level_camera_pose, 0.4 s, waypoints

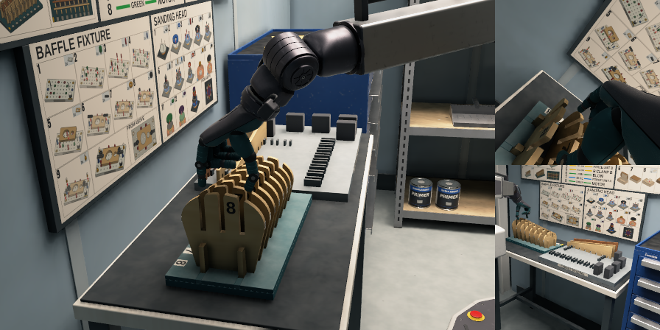R -51 343 812, 0 100 0, -96 0 28, 41, tips 15 6 122, 15 88 122, 6 36 87, -8 32 78, -18 32 70. Base. Camera 518, -1 36 93, 100 4 0
R487586453500600500404500528041t500500500i500500500m500500500r500500500l500500500 B500500500

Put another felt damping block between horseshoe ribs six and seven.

R492582469500600500404501528040t500499500
